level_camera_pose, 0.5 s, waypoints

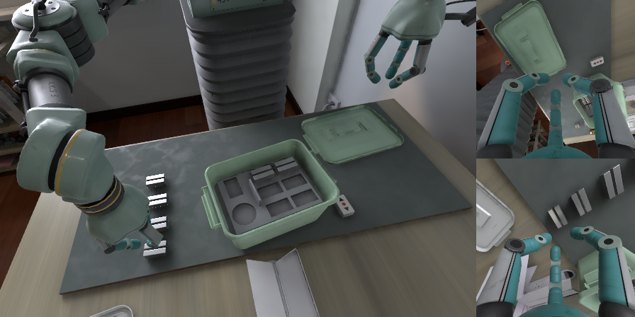R -214 434 175, 0 100 0, 79 0 62, 28, tips 0 -16 147, 30 17 146, -14 8 147. L 294 293 452, 0 100 0, 35 0 -94, 23, tips 0 20 146, 17 -10 146, -17 -10 146. Base. Camera 554, -5 76 64, 100 7 0
R447608294500600500579500562028t500500500i500500500m500500500 L574573363500600500535500406023t500500500i500500500m500500500 B500500500

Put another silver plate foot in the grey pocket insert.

R443622293499600500579500562027m499501500 Lt500500499
